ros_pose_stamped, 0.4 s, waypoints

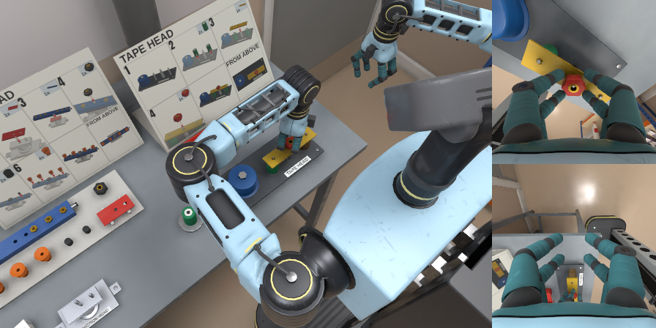R 363 -353 1031, 0 0 -100, -100 1 0, 30, tips 19 -23 131, 19 23 131, -19 23 131, -19 -23 131. L 374 -83 954, -1 0 -100, 55 -84 0, 26, tips 19 21 131, 19 -21 131, -19 -21 131, -19 21 131. Base. Camera 14 370 1816, 39 -32 -87, -64 -77 0
right_pose: {position: {x: 0.3631, y: -0.3531, z: 1.0309}, orientation: {x: -0.704, y: 0.710, z: 0.002, w: 0.001}}
right_gripper: {position: 0.0302}
right_thumb: {thumb_x: 0.0186, thumb_y: -0.0230, thumb_z: 0.1313}
right_index: {index_x: 0.0186, index_y: 0.0234, index_z: 0.1314}
right_middle: {middle_x: -0.0186, middle_y: 0.0234, middle_z: 0.1314}
right_ring: {ring_x: -0.0186, ring_y: -0.0234, ring_z: 0.1314}
left_pose: {position: {x: 0.3737, y: -0.0831, z: 0.9544}, orientation: {x: -0.959, y: -0.285, z: 0.003, w: 0.000}}
left_gripper: {position: 0.0263}
left_thumb: {thumb_x: 0.0191, thumb_y: 0.0212, thumb_z: 0.1306}
left_index: {index_x: 0.0186, index_y: -0.0213, index_z: 0.1306}
left_middle: {middle_x: -0.0186, middle_y: -0.0214, middle_z: 0.1307}
left_ring: {ring_x: -0.0186, ring_y: 0.0211, ring_z: 0.1310}
base: {forward: 0.0000, left: 0.0000, turn_left: 0.000}

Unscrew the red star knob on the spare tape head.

right_pose: {position: {x: 0.3630, y: -0.3533, z: 1.0308}, orientation: {x: -0.704, y: 0.710, z: 0.002, w: 0.000}}
right_gripper: {position: 0.0301}
right_thumb: {thumb_x: 0.0186, thumb_y: -0.0232, thumb_z: 0.1313}
right_index: {index_x: 0.0186, index_y: 0.0233, index_z: 0.1314}
right_middle: {middle_x: -0.0186, middle_y: 0.0233, middle_z: 0.1314}
right_ring: {ring_x: -0.0186, ring_y: -0.0233, ring_z: 0.1315}
left_pose: {position: {x: 0.3733, y: -0.0829, z: 0.9544}, orientation: {x: -0.957, y: -0.290, z: 0.002, w: 0.000}}
left_gripper: {position: 0.0163}
left_thumb: {thumb_x: 0.0181, thumb_y: 0.0142, thumb_z: 0.1306}
left_index: {index_x: 0.0186, index_y: -0.0143, index_z: 0.1306}
left_middle: {middle_x: -0.0186, middle_y: -0.0143, middle_z: 0.1308}
left_ring: {ring_x: -0.0186, ring_y: 0.0161, ring_z: 0.1310}
